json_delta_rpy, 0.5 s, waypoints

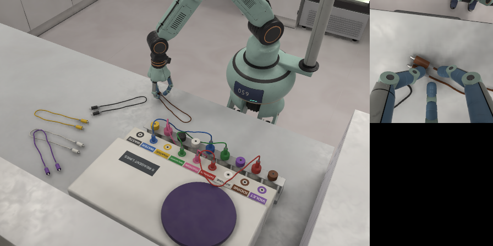R 369 -301 27, 0 -1 -100, 40 92 -1, 24, tips 0 -20 146, 18 10 147, -17 11 147. Base. Camera 1360 392 1027, -62 -35 -70, -50 86 1

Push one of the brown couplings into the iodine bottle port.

{"arm": {"position": {"x": 10.9, "y": -4.8, "z": 0.0}, "thumb": {"thumb_x": 0.0, "thumb_y": -0.6, "thumb_z": 0.2}, "index": {"index_x": 0.4, "index_y": -0.1, "index_z": 0.0}, "middle": {"middle_x": -0.1, "middle_y": 0.0, "middle_z": 0.0}}, "base": {"forward": -0.2, "left": 0.2, "turn_left": 0.0}}
